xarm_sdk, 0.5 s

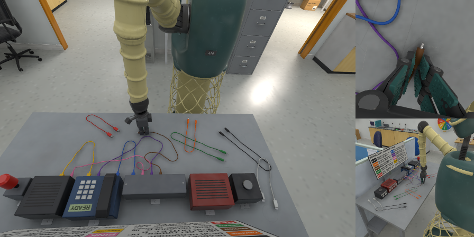R 491 -363 839, 0 0 -100, -99 -12 0, 11. Base. Camera 1024 -234 1593, -64 7 -77, 3 100 6
arm.set_servo_cartesian([490.5, -362.8, 839.2, 179.9, 0.0, -83.0])
arm.set_gripper_position(84)
base.move(0.0, 0.0, 0.0)

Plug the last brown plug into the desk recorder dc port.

arm.set_servo_cartesian([505.9, -351.3, 880.5, 180.1, 0.1, -68.1])
arm.set_gripper_position(0)
